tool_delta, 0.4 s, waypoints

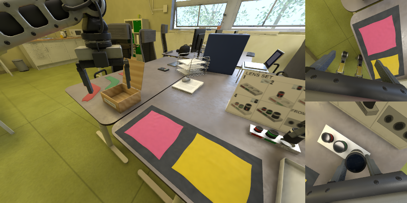R 685 408 311, -3 98 21, 99 0 11, 49. L -142 161 314, 0 100 0, 96 0 29, 110. Base. Camera 498, 0 58 82, 100 0 0

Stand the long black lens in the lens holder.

R497501511500500500491 L500500500 B500500500
